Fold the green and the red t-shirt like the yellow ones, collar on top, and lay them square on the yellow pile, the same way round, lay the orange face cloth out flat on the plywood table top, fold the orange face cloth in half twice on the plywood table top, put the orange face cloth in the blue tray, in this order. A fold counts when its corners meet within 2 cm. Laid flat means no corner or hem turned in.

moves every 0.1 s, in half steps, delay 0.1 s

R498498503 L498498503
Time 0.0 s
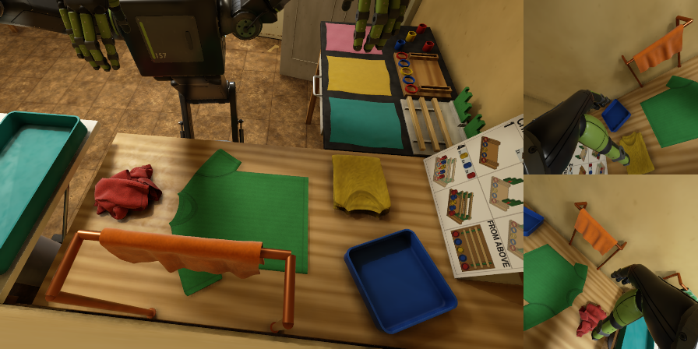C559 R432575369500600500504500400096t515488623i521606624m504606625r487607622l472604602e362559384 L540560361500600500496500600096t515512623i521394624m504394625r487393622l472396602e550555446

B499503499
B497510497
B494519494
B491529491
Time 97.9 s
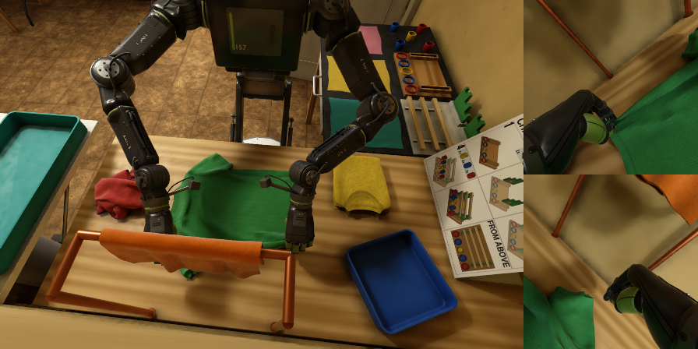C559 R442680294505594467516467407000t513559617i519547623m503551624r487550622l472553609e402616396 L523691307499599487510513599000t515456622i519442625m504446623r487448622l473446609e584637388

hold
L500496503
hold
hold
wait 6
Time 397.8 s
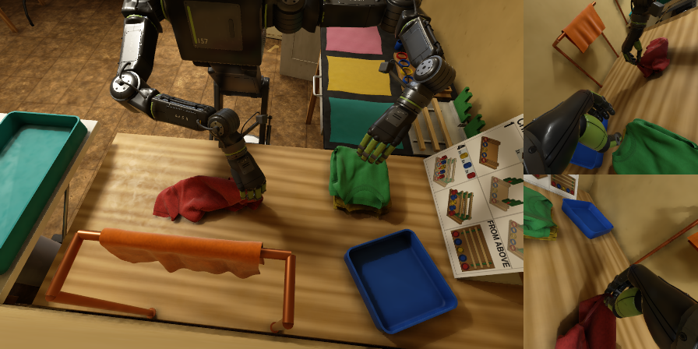C559 R499673339503600496556495417000t516543623i520558626m503555624r488551622l472553609e414625394 L575643357493600494572509569035t515478624i521428625m504428625r487428622l472425609e600600449

R551544497503498502500 L506502502
R553546498503498502500 L503502502500498500500
R550546499503498502500 L503500502
R540536499 L503500502
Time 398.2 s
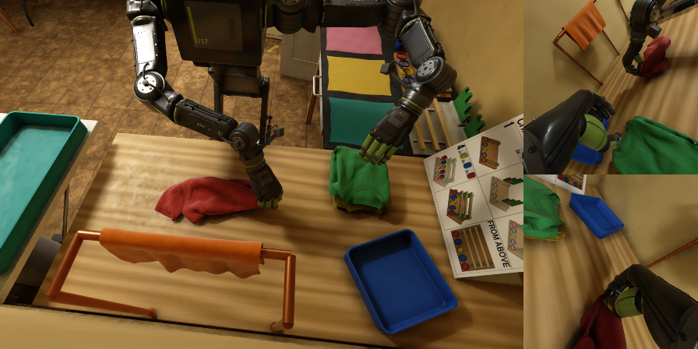C559 R511683338500600500557500418000t516543623i520558626m503555624r488551622l472553609e430628396 L576644357493600494571509570035t515478624i521428625m504428625r487428622l472425609e600600450

R527524500502500501500
R512510501
R503500502
R498498503498500499500
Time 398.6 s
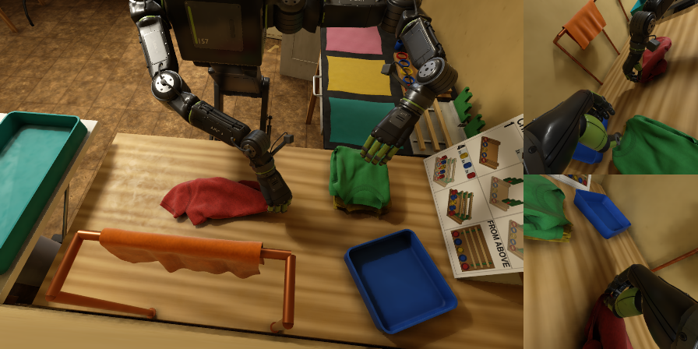C559 R515687338500600501557501418000t516543623i520558626m503555624r488551622l472553609e436629398 L577645357493600494571509570035t515478624i521428625m504428625r487428622l472425609e600600450

hold
L499498502
hold
hold
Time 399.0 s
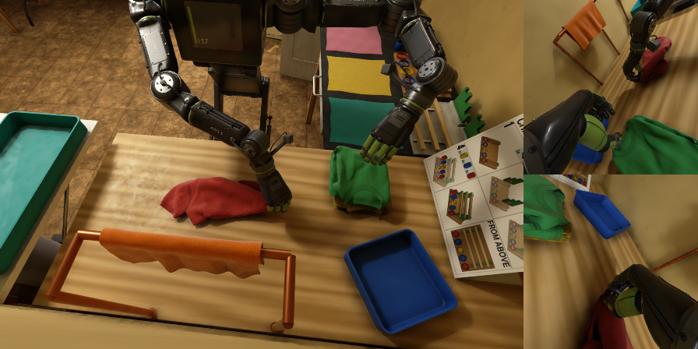C559 R515687338500600500557500418000t516543623i520558626m503555624r488551622l472553609e436629398 L577645357493600494571509570035t515478624i521428625m504428625r487428622l472425609e600601450

R496496502
hold
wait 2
R500502503t503522490i500484494m501494498r500501500l500501500
R503510502t501509496i500491497m501499499r500505500l500505500
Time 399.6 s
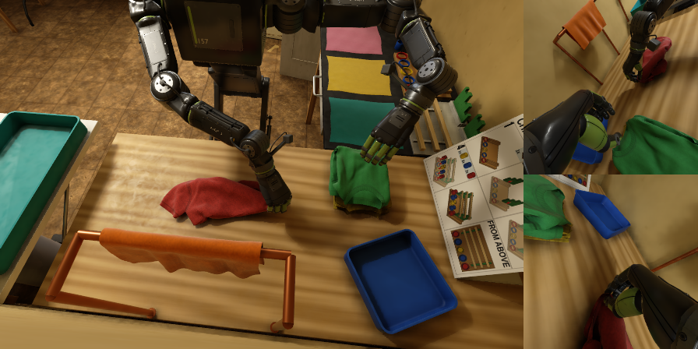C559 R515687338500600500557500418000t516543623i520558626m503555624r488551622l472553609e436629398 L577645357493600494571509570035t515478624i521428625m504428625r487428622l472425609e600601450

R503514502t499484502i500511500m501512501r500517501l499518501
R500512503t499473502i500517500m501517501r500521501l499521501
R498506503t499470501i500521499m501518500r500516500l500516500
Rt500483500i500513499m500513500r500509499l501509499
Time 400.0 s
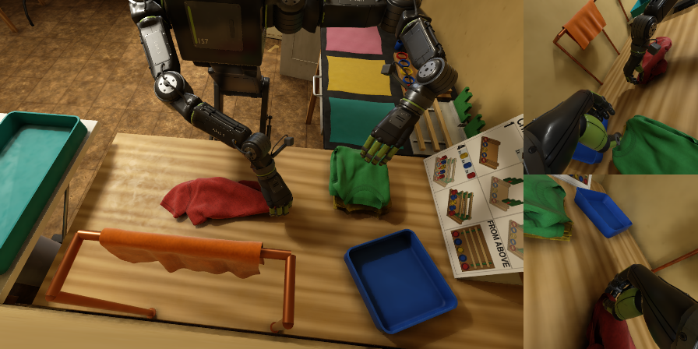C559 R516690338500600500557500418028t515526625i521569626m504568625r487568622l471571610e438630399 L577645357493600494571509570035t515478624i521428625m504428625r487428622l472425609e600601450

Rt500495500i500505500r500507499l501507499
Rt500501500m500503500
Ri500499500
Ri500499500
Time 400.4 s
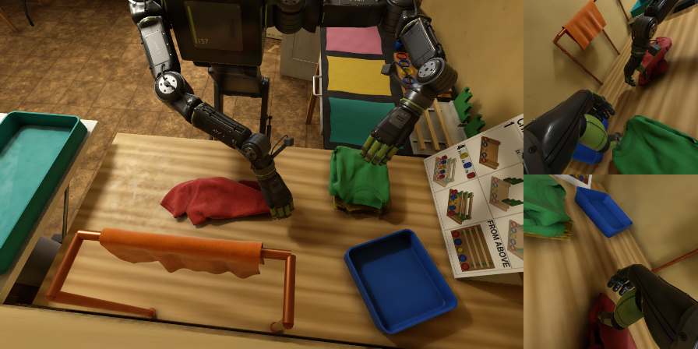C559 R516690338500600500557500418047t515516624i521578625m504577625r487577621l472579609e438630399 L577645357493600494571509570035t515478624i521428625m504428625r487428622l472425609e600601450

R499488502
R500476503500502500500
R502462504500504500500
R504450505500504500500
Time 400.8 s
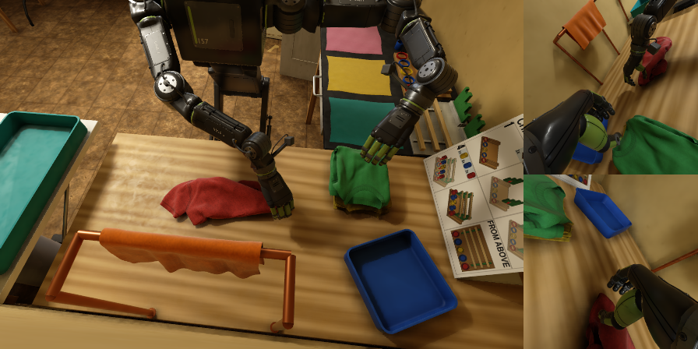C559 R516687338500600500556500417046t515516624i521577625m504577625r487577621l472579609e437628399 L577645357493600494571509570035t515478624i521428625m504428625r487428622l472425609e600601450

R504452505500504500500
R502462504500504500500
R502476504
hold
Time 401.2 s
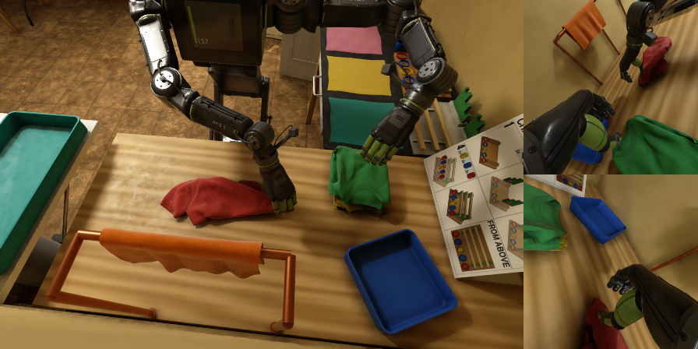C559 R517679338500600500554500416046t515516624i521577625m504577625r487577621l472579609e437625397 L577645357493600494571509570035t515478624i521428625m504428625r487428622l472425609e600601450

R498496503
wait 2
R498498503
R494496505t500502500i500499500l500499500
R480490510498504499500t500506500i500497500m500499500e477494491 L494496501
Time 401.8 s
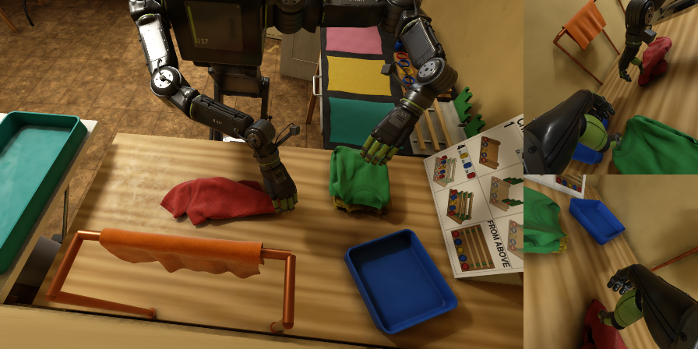C559 R517678338500600500554500416046t515517624i521577625m504577625r487577621l472579609e437625397 L577645357493600494571509570035t515478624i521428625m504428625r487428622l472425609e600601450

R463486518498508499500t500501500i500499500m499500500r500498500l500498500 L491496499500502500500
R445480525500512500500t500505499i500497499m500498500 L485496497
R433480528500514500500t500499500i500499500m500500501r500497500l500498500 L480496498498504499500
R427482529500514500500t500504500i500498500m500499500 L475496497498506499500
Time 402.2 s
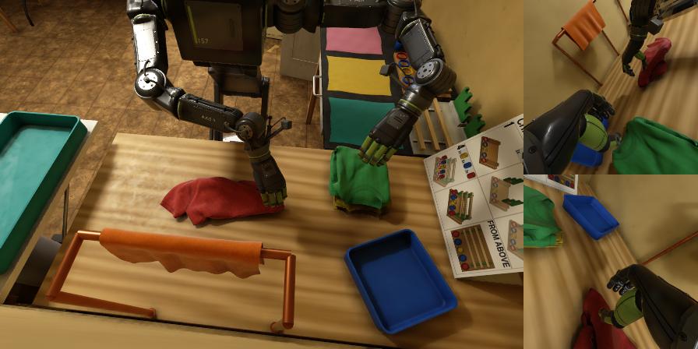C559 R507675343500600499547499412039t515521624i521574625m504576625r487575621l472577609e423625394 L574645356493600494572509569035t515478624i521428625m504428625r487428622l472425609e600601448

R425486532502514501500t500498500i500501500r500498500l500498500 L475496497
R423488531502516501500t500505500i500498500m500498500e431496497 L475496494500504500500
R421490532502516501500t500499500i500501500m500499500r500499500 L472496495499504502500
R419492531502514501500t500504500i500498500l500499500 L469496495497506500500
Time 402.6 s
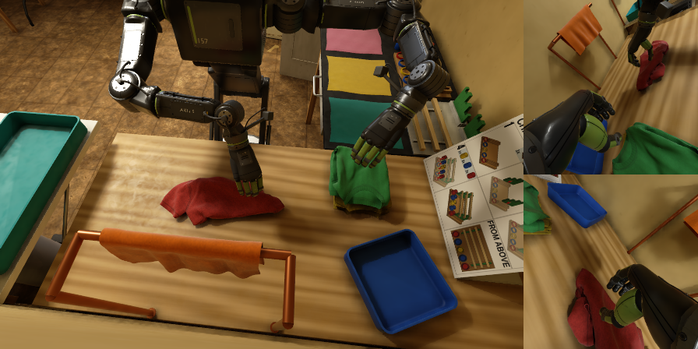C559 R490672349500600499536499407036t515523624i521573625m504575625r487573621l472576609e406625394 L569644355493600494574509566035t515478624i521428625m504428625r487428622l472425609e600602446

R420496529502514501500t500499500i500501500 L468496497497506500500
R421498525500514500500t500505500i500497500m500498500 L464496496499504502500
R422504523500514500500t500499500i500501500m500500501 L462498495499504502500
R419512523502514501500t500498500i500499500m500498500e439506520 L459498495499506502500
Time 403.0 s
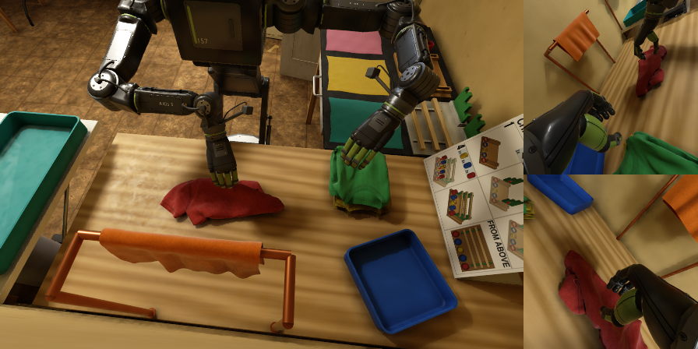C559 R473673355500600499526499403033t515525624i521572625m504574625r487573621l472575609e391628397 L561644353492599493577511563035t515478624i521428625m504428625r487428622l472425609e599603443

R422516523502514501500e440504521 L456496496499506502500
R423520521502514501500e443508525 L455496495499506502500
R424522520500514500500e443510531 L455498495499506502500
R424526517500512500500 L452498495499504502500
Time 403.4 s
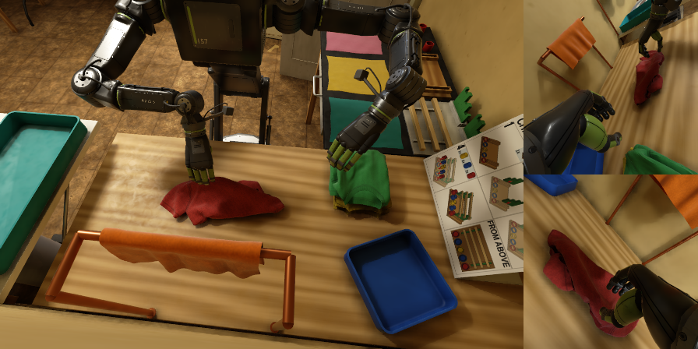C559 R456677360500600499515499401036t515522624i521572625m504573625r487573621l472575609e377629404 L552644352490599493580512559035t515478624i521428625m504428625r487428622l472425609e599604439

R431526514500510500500 L454498496499504502500
R446524513502508501500 L462498498499504502500
R464516509500506503500 L476498500497504500500
R482508504 L489498502
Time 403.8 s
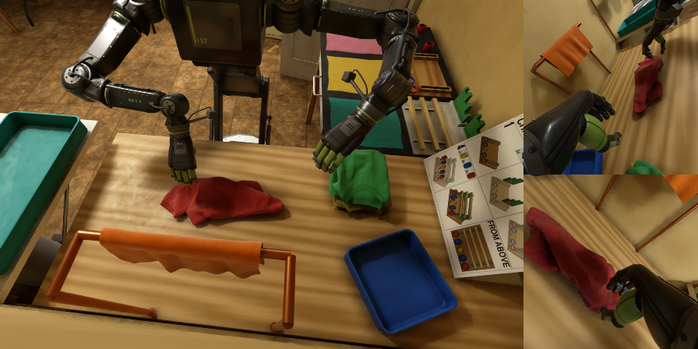C559 R444682362499600500509500400036t515521624i521572625m504573625r487573621l472575609e368631410 L544644351489599492581513557035t515478624i521428625m504428625r487428622l472425609e598606435

R493500503500502500500
R499496502
hold
R499500502
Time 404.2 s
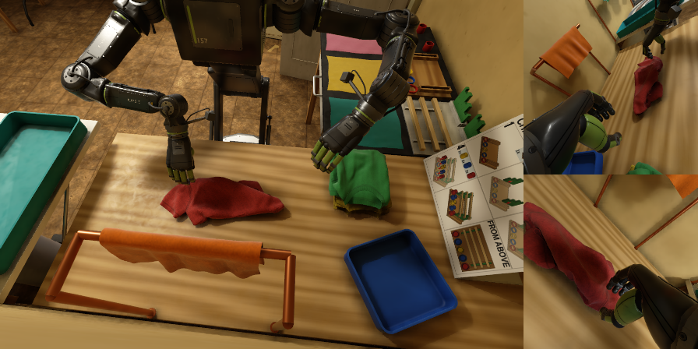C559 R444683362499600500508500400036t515521624i521572625m504573625r487573621l472575609e368631410 L544644351489599492581513556035t515478624i521428625m504428625r487428622l472425609e598606435

R496508502
R496518502
R496528502
R496536502
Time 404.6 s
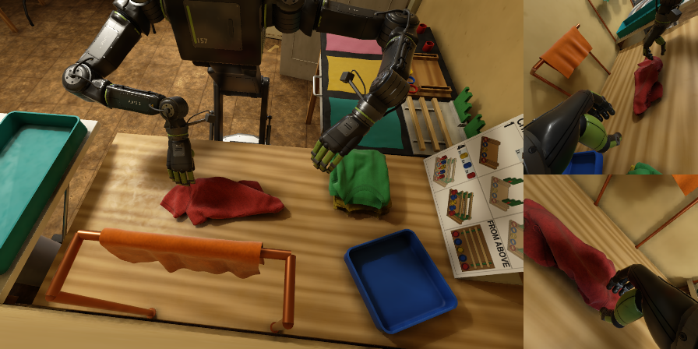C559 R443687362499600500508500400036t515521624i521572625m504573625r487573621l472575609e368633411 L544644351489599492581513556035t515478624i521428625m504428625r487428622l472425609e598606435

R496538502500498497500e500512507
R493536503
R493526503
R495518504
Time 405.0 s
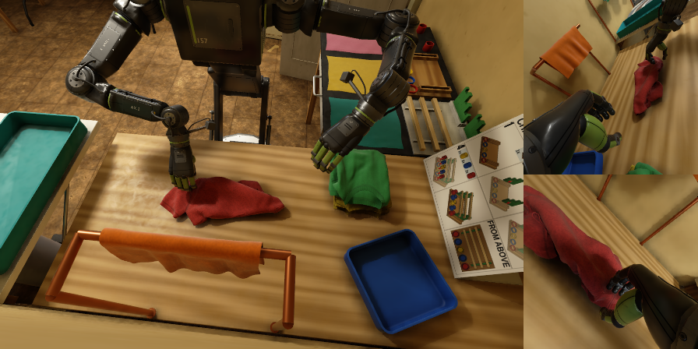C559 R443694362500600500509500400036t515521624i521572625m504573625r487573621l472575609e368636413 L544644351489599492581513556035t515478624i521428625m504428625r487428622l472425609e598606435

R498508503
hold
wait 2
R499500502
R499504502
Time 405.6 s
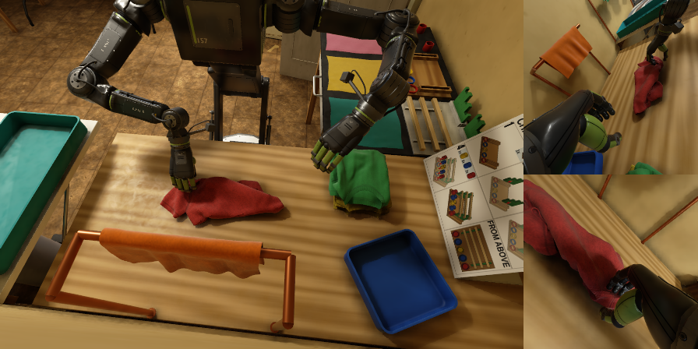C559 R442696362500600500509500400036t515521624i521572625m504573625r487573621l472575609e368637413 L544644351489599492581513556035t515478624i521428625m504428625r487428622l472425609e598606435

R499504502
R499504502
R499504502
R498506503
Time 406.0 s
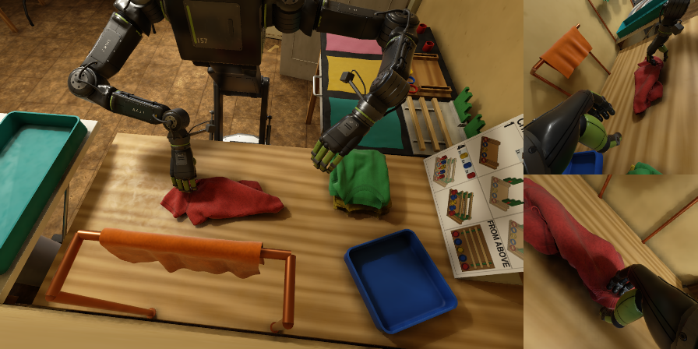C559 R443697362500600500509500400036t515521624i521572625m504573625r487573621l472575609e368638414 L544644351489599492581513556035t515478624i521428625m504428625r487428622l472425609e598606435

R498506503
R497504500t500502500i500498500m500497500r500497500l500497500
R497504500t500504500i500499500m500499500r500494500l500495500
Rt500501500m500498500r500498500l500498500
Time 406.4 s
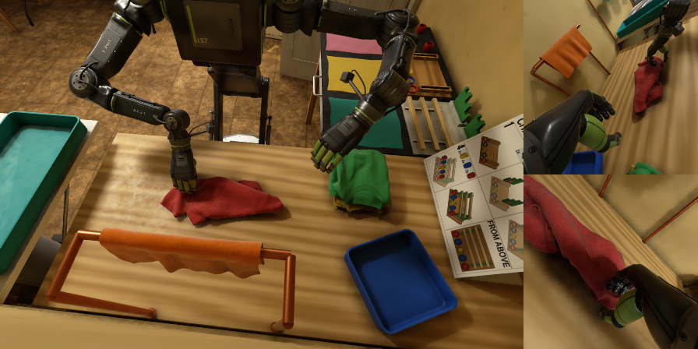C559 R443698362501600500509500400034t515522624i521571625m504571625r487572621l472573609e368638414 L544644351489599492581513556035t515478624i521428625m504428625r487428622l472425609e598606435

Rt500504499i500498500r500496500l500496500
R498504503t501509498i500495499m500497499r500497500l500497500
Rt501513497i500494499
R498506506t501509498m500497500r500498500l500498500
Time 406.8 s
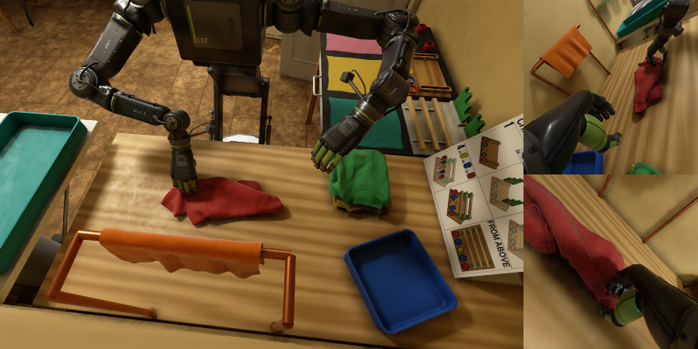C559 R443698362501600499509499400025t516529623i521568625m504569624r487567621l472569609e368638414 L544644351489599492581513556035t515478624i521428625m504428625r487428622l472425609e598606435

Rt500503500r500498500l500498500
Rt499498501i500499500r500498500l500497500
Rt499495502i500500501r500498500
R498506503t499497501i500499501r500498500l500498500
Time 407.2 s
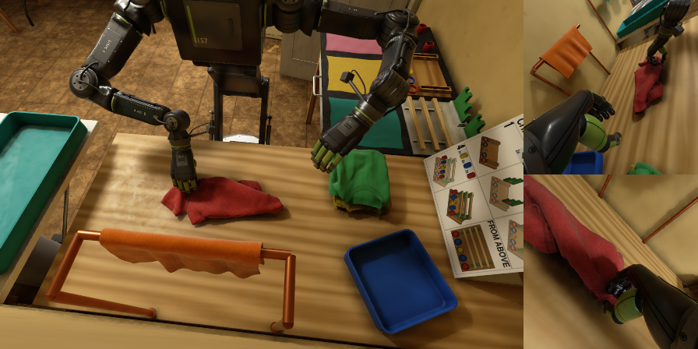C559 R443698362501600499509499400018t516534622i521566624m504567624r488565621l472566609e368638414 L544644351489599492581513556035t515478624i521428625m504428625r487428622l472425609e598606435

Rt500499501m500499501r500498500
Rt500501500i500498500r500498500l500498500
Rt501507498i500496499m500497500r500498500
Rt501512496i500493498m500496499r500498500l501498500
Rt502519493i500489497m500494498
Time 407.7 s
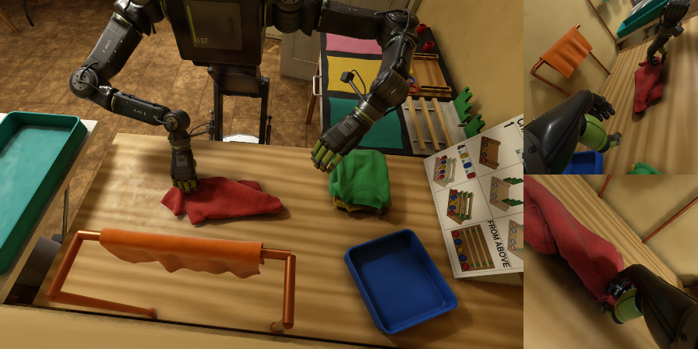C559 R443698362501600499509499400014t516535622i521563624m504565624r488562621l472564609e368638414 L544644351489599492581513556035t515478624i521428625m504428625r487428622l472425609e598606435

Rt502518493i500489497m500494499l500499500
Rt502516494i499490497m500495499r500499500l500498500
R498506506t502514494i499489496m500495499r500498500
Rt502515493i499488496m500495499r500497500l500497500
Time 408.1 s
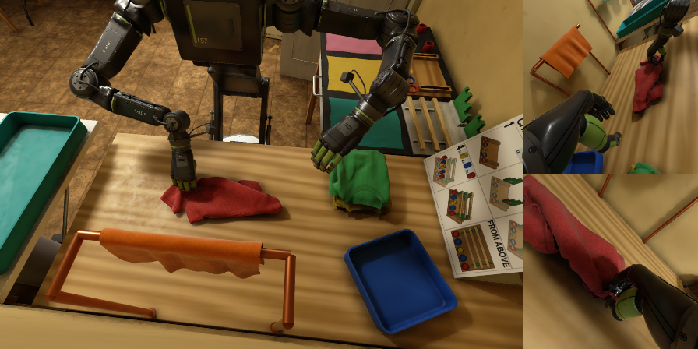C559 R443698362501600499509499400000t516545620i521560624m504559623r488560621l472562609e368638414 L544644351489599492581513556035t515478624i521428625m504428625r487428622l472425609e598606435

Rt502515493i500486496m500495499r500497500l500497500
hold
Rt502516492m500495498r500498500l500498500
Rt502517492i499485495m501495499r500498500l500498500
R498506506r500498500
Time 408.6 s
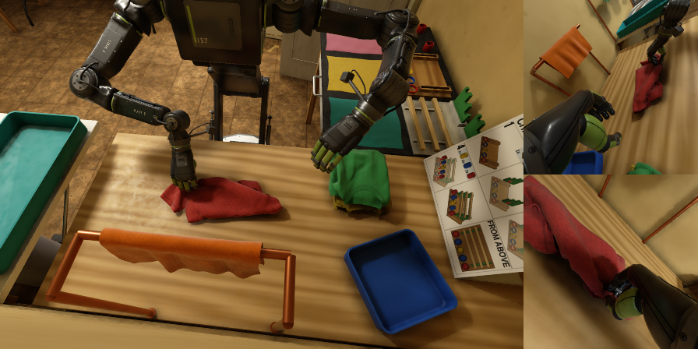C559 R443698362501600499509499400000t517545620i522559625m504557624r488556621l472558609e368638414 L544644351489599492581513556035t515478624i521428625m504428625r487428622l472425609e598606435

Rt502518492m501495499r500498500
Rt502519491i498484494m500494498r500498500l500498500
hold
Ri499483494r500498500
Rl500499500
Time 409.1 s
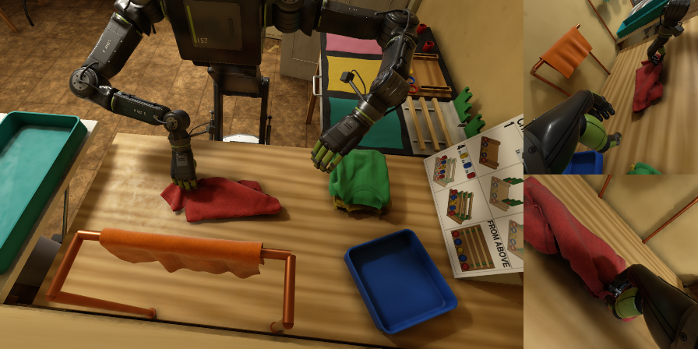C559 R443698362501600499509499400000t516545621i520559625m504556624r488553621l472555609e368638414 L544644351489599492581513556035t515478624i521428625m504428625r487428622l472425609e598606435

R497506505t503520490m500494497
R499490504l500499500
R500472503503502502500i498483493m500494497
R505444496i498482493m501494498r500499500
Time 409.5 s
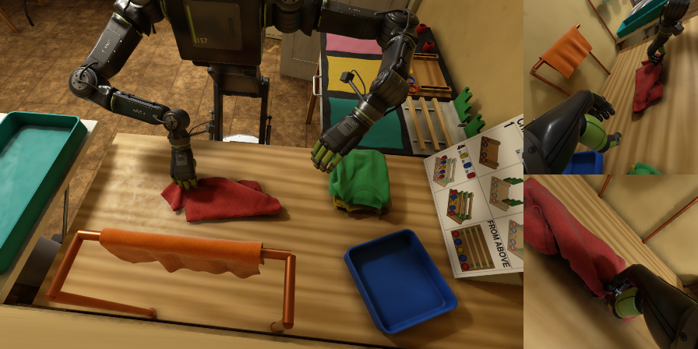C559 R443696362500600500508500400000t516547620i522559626m504555624r488552621l472554609e368637413 L544644351489599492581513556035t515478624i521428625m504428625r487428622l472425609e598606435

R509422494l500499500
R511414495e506458475
R512414497t502520490m500494497
R513412495497498500500
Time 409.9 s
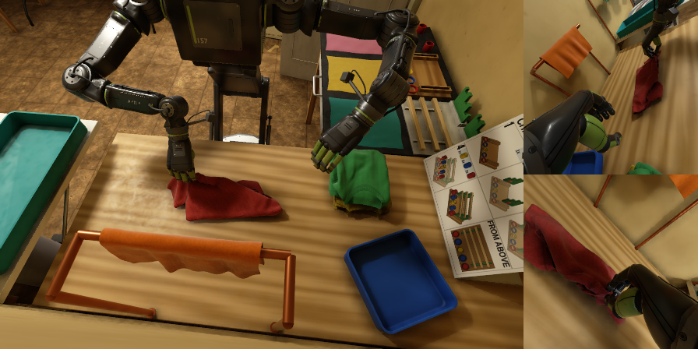C559 R445678360500600500508500400000t517546621i523559626m504554624r488552621l472554609e369629408 L544644351489599492581513556035t515478624i521428625m504428625r487428622l472425609e598606435

R515414496496496499500
R515416496493496500500i497481492
R515416496493496500500r500499500e510458480
R515416496491494499500m501494497e511454481
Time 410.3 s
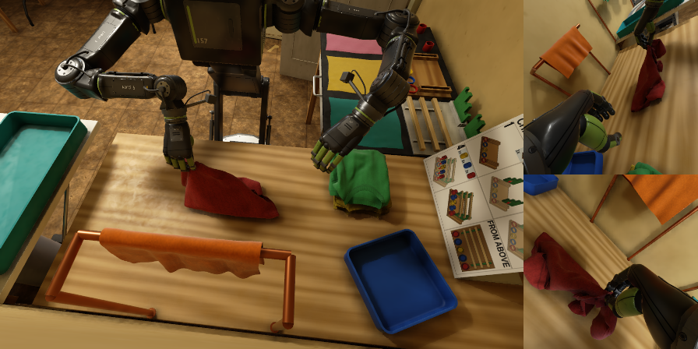C559 R449660359500600496511496401000t516547621i521559626m504554624r488551621l472553609e371621404 L544644351489599492581513556035t515478624i521428625m504428625r487428622l472425609e598606435

R514416498490494497500
R512416497490496497500
R511414495491496499500
R512412497490494497500
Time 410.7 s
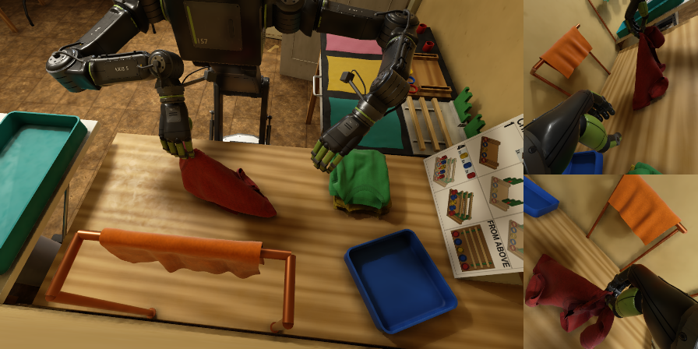C559 R452642357501599488515488402000t516547621i521559626m504554624r488551621l472553609e373612401 L544644351489599492581513556035t515478624i521428625m504428625r487428622l472425609e598606435

R510412497488496499500
R508412499488496499500e509454491
R507414500488496496500e506452495 Le501496496
R504416501488496496500
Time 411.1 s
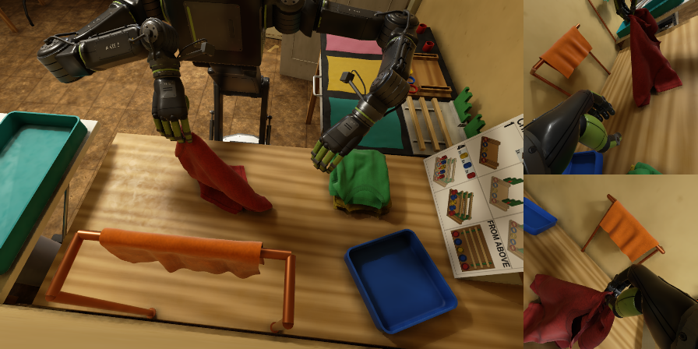C559 R455623356503598479518479404000t516547621i521559626m504554624r488551621l472553609e375603400 L544644351489599492582513556035t515478624i521428625m504428625r487428622l472425609e598606435

R504414501485496497500
R507416500485496497500
R508416499485498497500
R506416499483498496500
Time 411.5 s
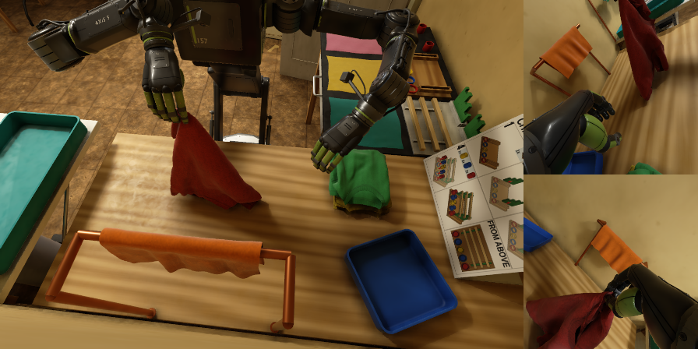C559 R456605355506595469519469407000t516547621i521559626m504554624r488551621l472553609e377594399 L544644351489599492581513556035t515478624i521428625m504428625r487428622l472425609e598605435

R503414500481496496500
R502414501481496496500e503460507
R502416501482496494500e501460508
R502416501480496493500
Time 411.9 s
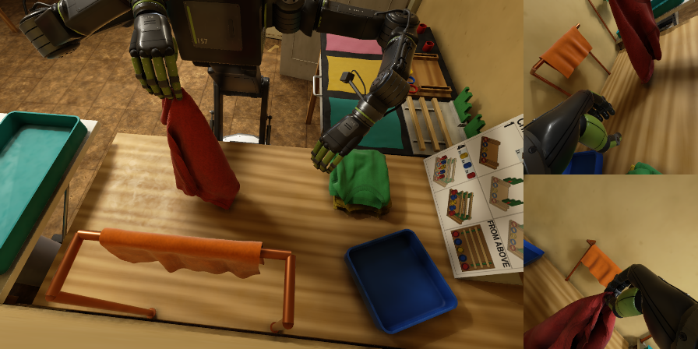C559 R458586354510590457521456413000t516547621i521559626m504554624r488551621l472553609e378586401 L544644351489599492581513556035t515478624i521428625m504428625r487428622l472425609e598606435

R500416503479498495500
R500430503483498496500
R498448503488498496500
R497472505492500497500
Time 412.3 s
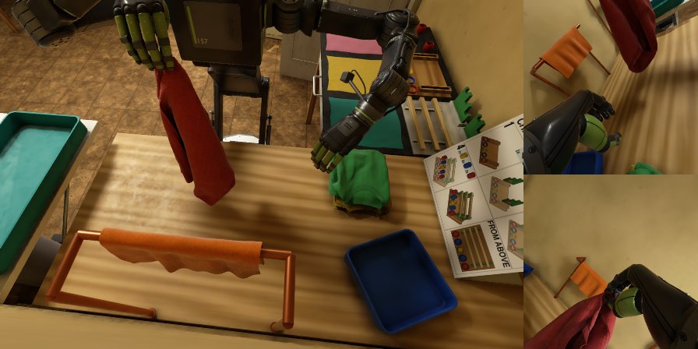C559 R458571354514583446521445419000t516547621i521559626m504554624r488551621l472553609e378581402 L544644351489599492581513556035t515478624i521428625m504428625r487428622l472425609e598606435

R497488505
hold
hold
hold
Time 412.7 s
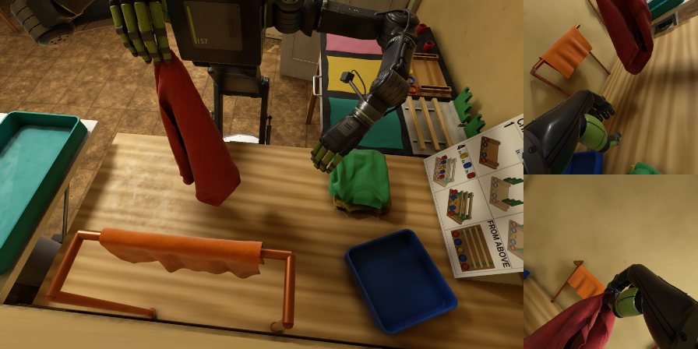C559 R458570354514582445520443420000t516547621i521559626m504554624r488551621l472553609e378580402 L544644351489599492581513556035t515478624i521428625m504428625r487428622l472425609e598606435

hold
hold
hold
hold
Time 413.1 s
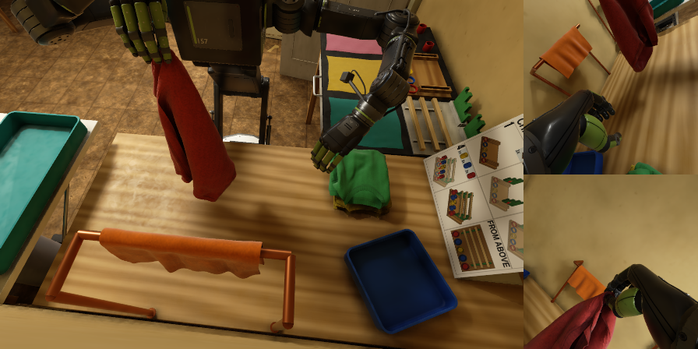C559 R458570354514582445520443420000t516547621i521559626m504554624r488551621l472553609e378580402 L544644351489599492581513556035t515478624i521428625m504428625r487428622l472425609e598606435

hold
hold
hold
hold
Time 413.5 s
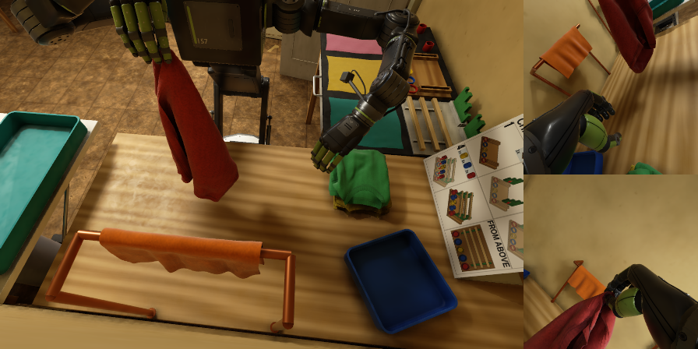C559 R458570354514582445520443420000t516547621i521559626m504554624r488551621l472553609e378580402 L544644351489599492581513556035t515478624i521428625m504428625r487428622l472425609e598606435

hold
hold
hold
hold
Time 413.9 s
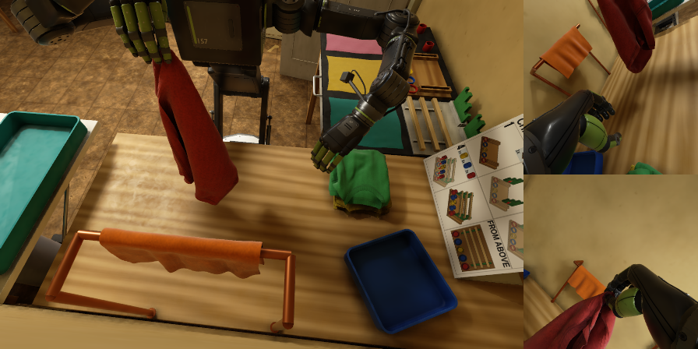C559 R458570354514583445520443420000t516547621i521559626m504554624r488551621l472553609e378580402 L544644351489599492581513556035t515478624i521428625m504428625r487428622l472425609e598606435

hold
hold
hold
hold
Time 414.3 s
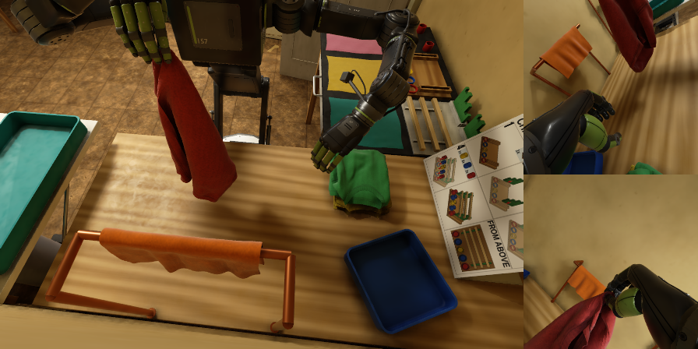C559 R458570354514583445520443420000t516547621i521559626m504554624r488551621l472553609e378580402 L544644351489599492581513556035t515478624i521428625m504428625r487428622l472425609e598606435

hold
hold
hold
hold
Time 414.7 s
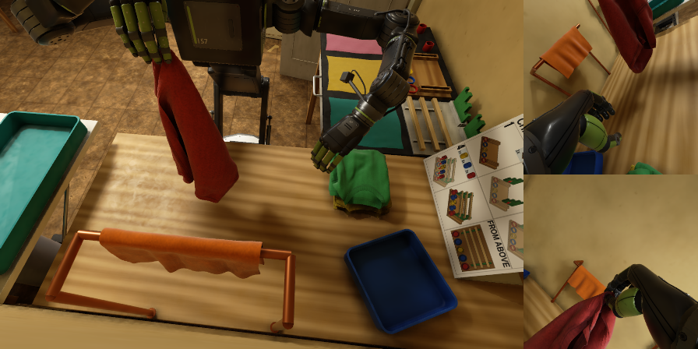C559 R458570354514582445520443420000t516547621i521559626m504554624r488551621l472553609e378580402 L544644351489599492581513556035t515478624i521428625m504428625r487428622l472425609e598606435

hold
hold
hold
hold
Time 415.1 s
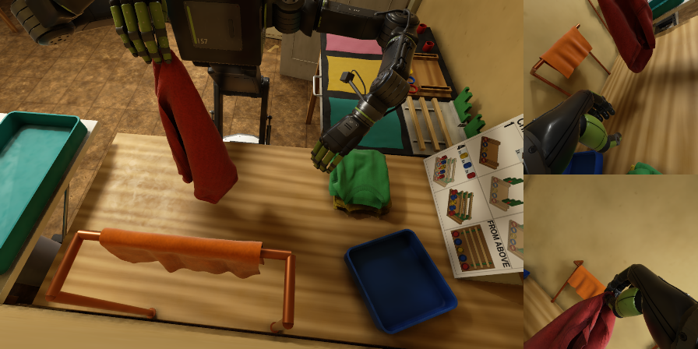C559 R458570354514582445520443420000t516547621i521559626m504554624r488551621l472553609e378580402 L544644351489599492581513556035t515478624i521428625m504428625r487428622l472425609e598606435

hold
hold
hold
hold
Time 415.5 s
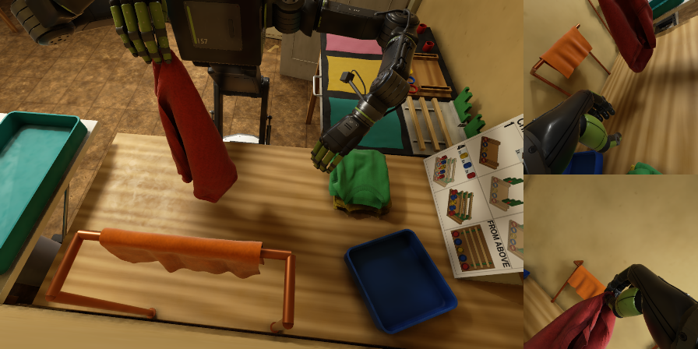C559 R458570354514583445520443420000t516547621i521559626m504554624r488551621l472553609e378580402 L544644351489599492581513556035t515478624i521428625m504428625r487428622l472425609e598606435

hold
hold
R497498500 L496496502t500501500i500499500m500499500r500499500
R498498496 L483492507497498498500t500502500m500498500r500498500l501499500
R497496490 L466488513495498494500t500504500i500497500m500496500r500496500l501497500
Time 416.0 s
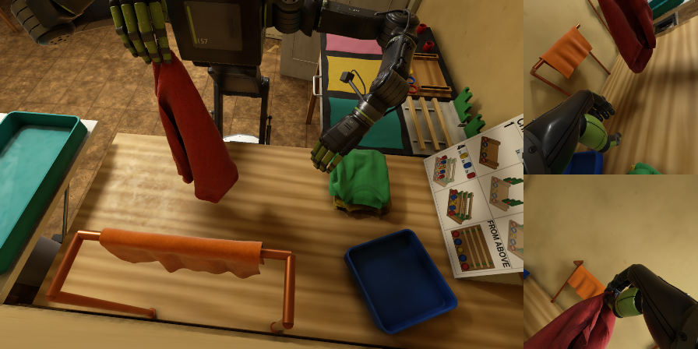C559 R458570353514583445520444420000t516547621i521559626m504554624r488551621l472553609e378581402 L542644351490599491581513557036t515479624i521427625m504428625r487427622l472425609e598605436

R498496486 L449482520491498491500l500497500
R497496480497498500500 L432478523488498489500t500504500i500496500m500496500r500496500l500496500
R496496478 L425476525488498486500
R498498479 L424474524488498486500t500503500i500497500m500497500r500497500l500497500e493496473
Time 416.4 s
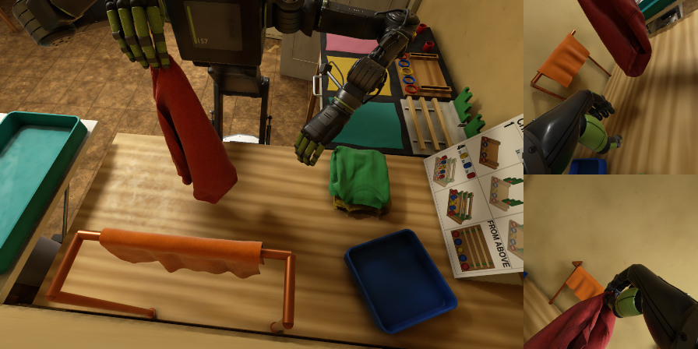C559 R458569348514582445521443421000t516547621i521559626m504554624r488551621l472553609e379582401 L530640355498599483581511557045t515483624i521423625m504423625r487423622l473421610e597605434

R500498480 L423476521485498487500e488496462
R500496480 L424478520485496487500t501502500i500498500l500498500e482498450
R498498479 L426480518488496486500
R498494479498498499500 L425480515486498485500
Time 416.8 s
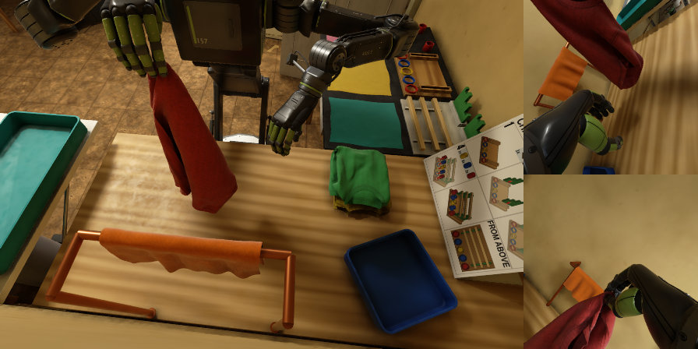C559 R458569343514582445521443421000t516547621i521559626m504554624r488551621l472553609e380582400 L514635359509596473581509558049t515485624i521421625m504421625r487421622l472419610e593605423

R498494479 L423482514486498485500t500501500
R497496480 L422482513486496485500
R497498480 L423480511484496484500
R498498479 L425478512486498482500
